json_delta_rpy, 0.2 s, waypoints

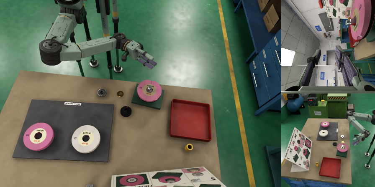R 471 507 170, 54 82 20, -2 25 -97, 44. Camera 1104 543 951, -49 -5 -87, -22 97 7

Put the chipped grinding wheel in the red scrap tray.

{"arm": {"position": {"x": 13.2, "y": -20.1, "z": -32.0}, "rotation": {"roll": -7.4, "pitch": 1.0, "yaw": -9.1}}}
